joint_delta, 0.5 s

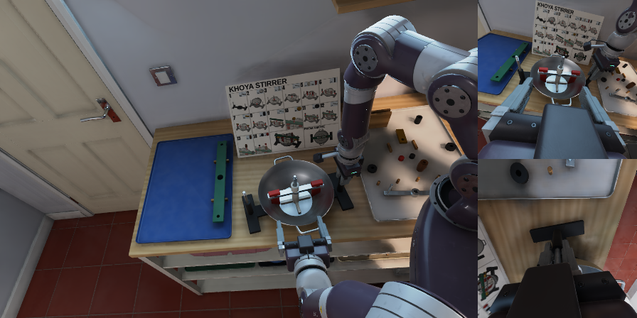R joints 41 40 40 104 1 -4 112, 275 -375 97, 0 0 -100, -44 90 0, 21. L joints -26 13 86 68 -51 -57 11, 381 -131 228, 29 -87 -40, -95 -32 0, 94. Torso joints 913. Base. Camera 338 150 937, 30 -52 -80, -95 -27 -18

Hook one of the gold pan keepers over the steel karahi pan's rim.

R500500501500493500508517 L499500500500500500500500 B500500500
